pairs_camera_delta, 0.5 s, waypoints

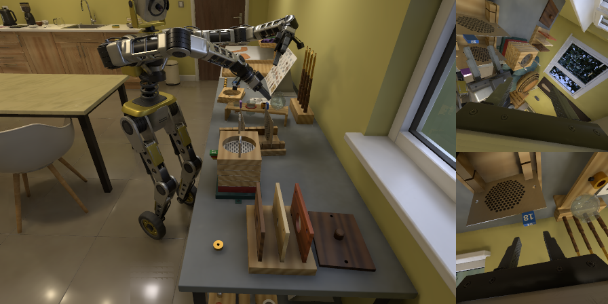R 184 -266 1177, 70 57 42, -6 -55 84, 46. L 221 -411 1075, -32 86 -40, 22 -34 -92, 75. Base. Camera 653, 0 -84 -55

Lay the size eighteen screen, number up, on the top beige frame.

R: position x=+0 y=+43 z=+27 rotation rx=+0.4 ry=+0.4 rz=-0.7 | L: position x=+0 y=+0 z=+0 | base forward=+0 left=+0 turn_left=+0.0
